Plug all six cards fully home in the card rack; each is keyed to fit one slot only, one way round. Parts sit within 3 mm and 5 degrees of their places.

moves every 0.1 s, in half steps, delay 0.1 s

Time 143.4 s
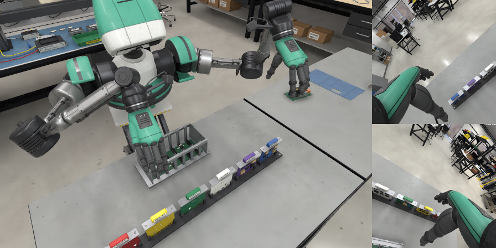C543 R477625356500600500544500410096t515488623i521606624m504606625r487607622l472604602e391616365 L574602405500600500457500590096t515512623i521394624m504394625r487393622l472396602e568623475

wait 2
Ri501500500r500489501l500498501
Ri502500500m501500500r500458494l502476507
Ri502500500m502500500r502437467l506446496
Rm502500500r503451448l507440468
Rl505463455
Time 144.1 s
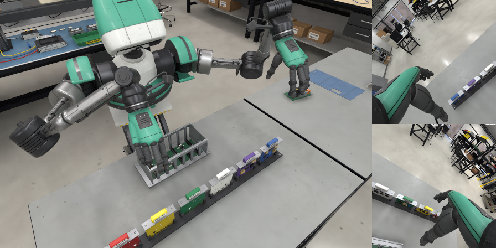C543 R477625356500600500544500410096t515488623i523605624m505606625r488561612l474575609e391616365 L574602405500600500457500590096t515512623i521394624m504394625r487393622l472396602e568623475

Rl501490466
Rl500500486
Rr500500498l500502495
Rr500501496l500501497
R503504502504500498500
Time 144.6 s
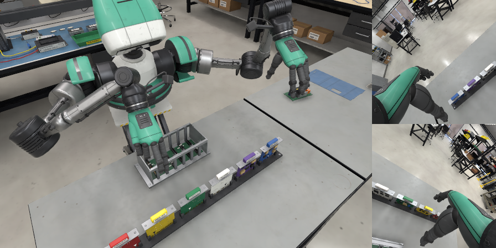C543 R477625356500600500544500410096t515488623i523606624m506606625r490540570l479539561e391616365 L574602405500600500457500590096t515512623i521394624m504394625r487393622l472396602e568623475

R509510508509500496500r500500498e500502500
R515518514516500493500r500500499e500502500
R523524519522500490500e500502500
R527530524532502487500e497504501
R534532533538504484500e497504501
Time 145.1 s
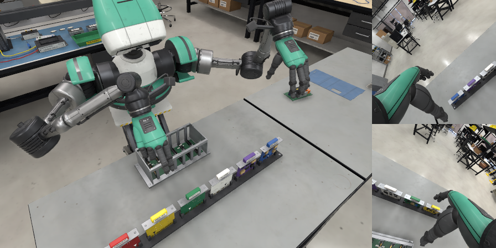C543 R481630360505599513544509411096t515488623i523606624m506606625r490540566l478539560e391616365 L574602405500600500457500590096t515512623i521394624m504394625r487393622l472396602e568623475

R537530539547508482500e496506500
R543528548553510479500e496506500
R547520553562516475500e496508500
R552506560571522473500e497508501
R554490564581528472500e497508501
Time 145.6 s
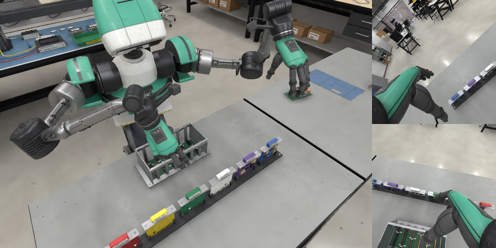C543 R492636373525581553540542418096t515488623i523606624m506606625r490540566l478539560e390618365 L574602405500600500457500590096t515512623i521394624m504394625r487393622l472396602e568623475

R556470565588534472500e494504501 L499498502
R557454556598540474500e490506501
R556438542607546479500e490504501
R556426520615550484500e493504500
R553418495624554490500e490506501
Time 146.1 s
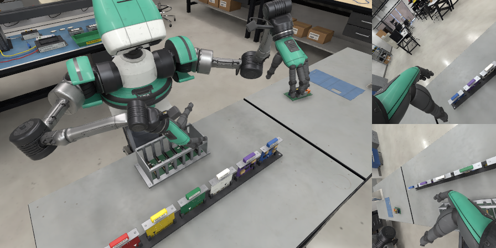C543 R508623387560513579532587462096t515488623i523606624m506606625r490540566l478539560e389619365 L574602406500600500457500590096t515512623i521394624m504394625r487393622l472396602e568623475

R548422464631556494500e490506501
R544432433639558499500e490506501
R537448403644560502500e490506501
R530468380649560505500e494506501
R521486372652560505500e494504501
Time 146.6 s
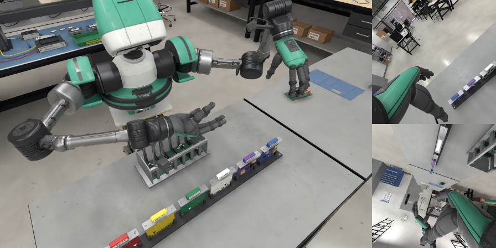C543 R520604370587451511537577552096t515488623i523606624m506606625r490540566l478539560e387620365 L574602406500600500457500590096t515512623i521394624m504394625r487393622l472396602e568623475

R517498386652556502500
R517498416642550498500
R518494452631542494500
R518492483620538492500
R512500503614536491500e532484498
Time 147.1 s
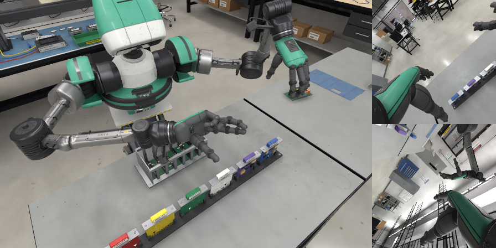C543 R524604345575487435565495576096t515488623i523606624m506606625r490540566l478539560e389618365 L574602405500600500457500590096t515512623i521394624m504394625r487393622l472396602e568623475

R506512506609536492500e529480499
R497528501603540493500e526484500
R487546490597544499500e528488501
R479560480592548503500e525488501
R470570477586552509500e525488501
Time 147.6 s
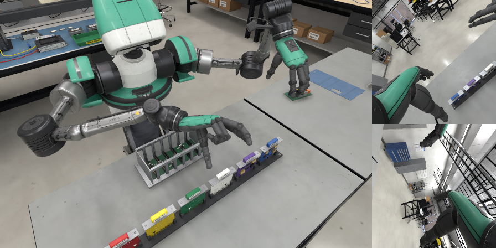C543 R524614344549557434581442509096t515488623i523606624m506606625r490540566l478539560e396615365 L574602405500600500457500590096t515512623i521394624m504394625r487393622l472396602e568623475

R462574481579552513500e521492501
R459570491570550515500e518492502
R456564499563546516500e518492502
R458556507556542516500e513494501
R459548512546538517500e513496501
